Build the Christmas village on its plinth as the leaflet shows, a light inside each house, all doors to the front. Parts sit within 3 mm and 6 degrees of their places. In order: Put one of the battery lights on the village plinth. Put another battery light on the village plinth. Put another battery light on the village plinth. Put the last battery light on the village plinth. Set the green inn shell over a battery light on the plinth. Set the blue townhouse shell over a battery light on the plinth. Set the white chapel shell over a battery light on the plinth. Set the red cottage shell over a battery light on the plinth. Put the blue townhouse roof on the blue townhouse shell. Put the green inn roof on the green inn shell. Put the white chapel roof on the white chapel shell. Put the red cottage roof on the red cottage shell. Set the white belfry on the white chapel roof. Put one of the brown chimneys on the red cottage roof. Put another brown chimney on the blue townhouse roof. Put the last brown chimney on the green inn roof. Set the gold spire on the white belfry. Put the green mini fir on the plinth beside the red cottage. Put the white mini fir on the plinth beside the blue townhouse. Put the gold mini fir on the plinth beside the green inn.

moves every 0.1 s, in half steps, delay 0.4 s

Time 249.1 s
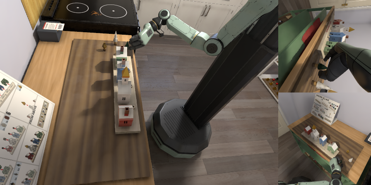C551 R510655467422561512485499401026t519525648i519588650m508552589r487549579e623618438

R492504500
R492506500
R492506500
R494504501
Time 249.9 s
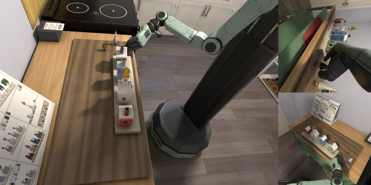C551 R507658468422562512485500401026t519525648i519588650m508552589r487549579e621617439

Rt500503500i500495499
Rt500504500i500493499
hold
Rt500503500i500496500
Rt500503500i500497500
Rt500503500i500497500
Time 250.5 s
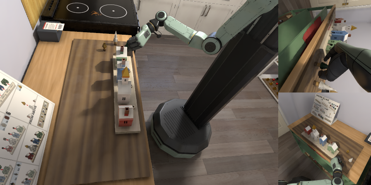C551 R507659468422562512485500401024t519526648i520586650m508552589r487549579e621617439

Rt500503500i500496500
Rt500503500
Rt500504500i501496500
Ri501496500
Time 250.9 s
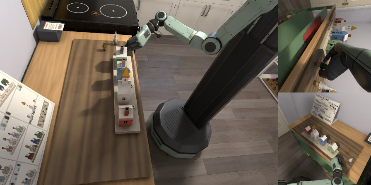C551 R507659468422562512485500401017t520530648i520581650m508552589r487549579e621617439

Rt500499500i500499500
Rt500503499i500496499m500500499r500500499
Rt501507498i501493498m500500496r500500496
Ri501494498
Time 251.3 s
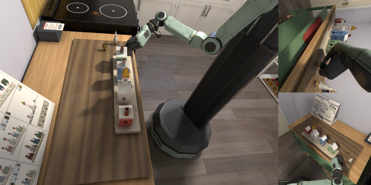C551 R507659468422562512485500401012t520533649i521577650m508552589r487549579e621617439

Rt501507499i501494499m500500496r500500496
Rm500500496r500500497
Rm500500496r500500497
Ri501493498m500500496r500501497
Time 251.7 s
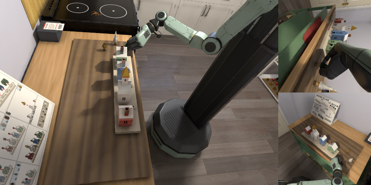C551 R507659468422562512485500401011t520534648i521576650m508552587r487549577e621617439

hold
Rm500500496r500501497
hold
R500496498m500501497r500501497
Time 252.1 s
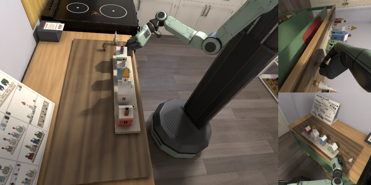C551 R507659468422562512485500401011t520534648i521576650m508552582r487549573e621617439

R500494498
R500492500
R500490500
R500488500
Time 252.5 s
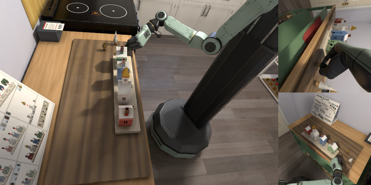C551 R507659468422562512485500401011t520534649i521576650m508553578r487550569e621617439

R500488500
R500488500
R498488500
R498488500
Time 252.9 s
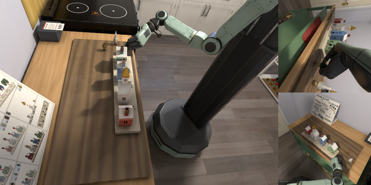C551 R507657467422562512485500401012t520534649i521576650m508554577r487551568e621617439

R500488500
R500490500
R498494500
R498494500
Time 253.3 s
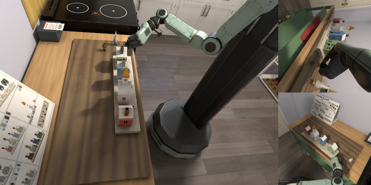C551 R507654467422562512485500401012t520534649i521576650m508554577r487551568e621617439

hold
hold
hold
R503498497
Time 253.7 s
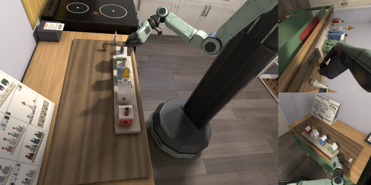C551 R507652467422562512485500401012t520534649i521576650m508554577r487551568e620617439

R508496492500498500500
R514494485500496500500
R517492479500496500500
R521488472500494500500
R527482465500494500500
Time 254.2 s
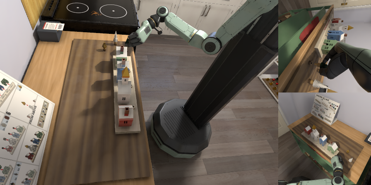C551 R507652467422562512485500401012t520534649i521576650m508554577r487551568e621617439

R533478454500492502500
R533478444500492502500
R527486428500492500500
R520492414500492500500
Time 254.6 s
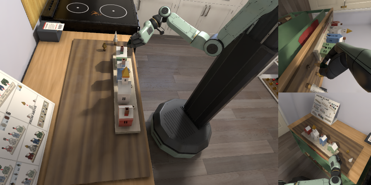C551 R512649462422562509489500401012t520534649i521576650m508554577r487551568e625618435

R515498409498494500500
R513500407498494500500
R511502406500494500500
R509502408500494502500
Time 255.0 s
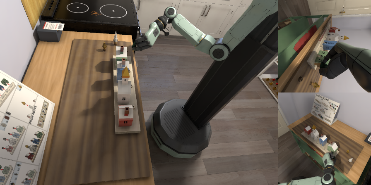C551 R518645447421562505494500400012t520534649i521576650m508554577r487551568e633620428

R506500405498492501500
R504500400498492500500
R506500401498494500500
R510500404498494501500
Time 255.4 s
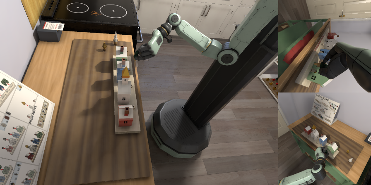C551 R521645426422562502498501400012t520534649i521576650m508554577r487551568e642620423

R512500404498492501500
R514500403498492500500
R514498405500494500500
R511498408500494502500
